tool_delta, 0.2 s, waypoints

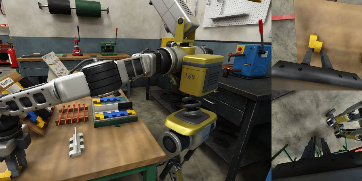R 252 259 1085, 0 100 0, 23 0 -97, 28. L -360 393 360, 0 100 0, -19 0 98, 29. Base. Camera 412, 1 34 94, 100 -2 0

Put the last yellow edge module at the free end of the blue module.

R500500500500500500500 L500500480500500500471 B500500499
